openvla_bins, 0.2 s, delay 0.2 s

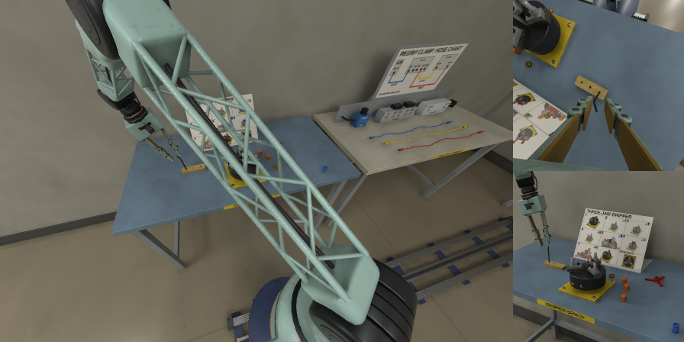R -437 -88 900, 24 58 78, -79 58 -19, 32. Camera 745, 0 -67 -74

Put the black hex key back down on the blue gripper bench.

126 135 127 161 152 148 46
